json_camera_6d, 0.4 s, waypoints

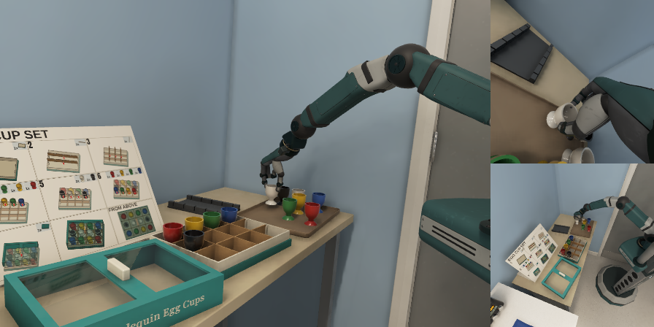R 87 75 1269, 1 97 23, -69 -16 71, 22, tips 15 20 124, 15 71 125, 7 44 69. Base. Camera 354, 6 -98 -16
{"arm": {"position": [0.087, 0.075, 1.269], "rotation": [-0.727, 0.167, -0.666, -0.687, -0.161, 0.709], "gripper": 0.022, "thumb": [0.015, 0.020, 0.124], "index": [0.015, 0.071, 0.125], "middle": [0.007, 0.044, 0.069]}, "base": [0.000, 0.000, 0.000]}

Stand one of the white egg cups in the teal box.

{"arm": {"position": [0.080, 0.030, 1.232], "rotation": [-0.728, 0.170, -0.664, -0.685, -0.161, 0.710], "gripper": 0.008, "thumb": [0.016, 0.034, 0.121], "index": [0.016, 0.057, 0.122], "middle": [0.007, 0.043, 0.065]}, "base": [0.000, 0.000, 0.000]}
